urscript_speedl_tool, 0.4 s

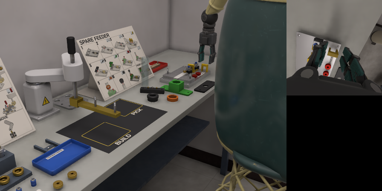R 347 511 1746, 0 100 0, 83 0 -56, 48. Base. Camera 1449, 0 38 92, 100 0 0

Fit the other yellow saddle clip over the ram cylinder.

speedl(in_tool([0.000, 0.004, 0.063, 0.00, 0.00, -0.02]), a=5)
rq_move(146)
set_base([0.000, 0.000, 0.000])
